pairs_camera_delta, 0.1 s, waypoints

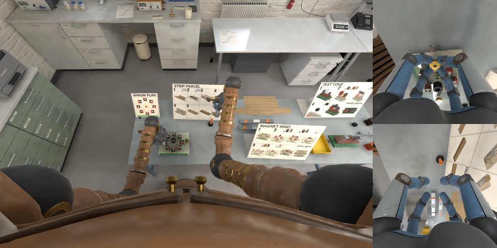R 237 -79 1014, 0 45 89, 71 -63 32, 46, tips 0 -32 179, 32 0 179, 0 33 179, -32 0 179. L -195 122 1102, 1 45 89, -64 -68 35, 23, tips 0 21 179, 21 1 178, 0 -21 178, -22 0 178. Base. Head 0 63. Camera 1106, 0 -45 -89

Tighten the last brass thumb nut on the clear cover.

R: position x=+0 y=+0 z=+0 rotation rx=+0.8 ry=+0.1 rz=+0.1 index index_x=+0 index_y=+0 index_z=+0 middle middle_x=+0 middle_y=+0 middle_z=-1 ring ring_x=+0 ring_y=+0 ring_z=+0 | L: position x=+0 y=+0 z=+0 rotation rx=+0.0 ry=+9.9 rz=+19.6 grip=-14 thumb thumb_x=+0 thumb_y=-7 thumb_z=-4 index index_x=-10 index_y=+2 index_z=-5 middle middle_x=+1 middle_y=+10 middle_z=-5 ring ring_x=+11 ring_y=-1 ring_z=-6 | base forward=+0 left=+0 turn_left=-0.1 | head pan=-0.5 tilt=+0.0
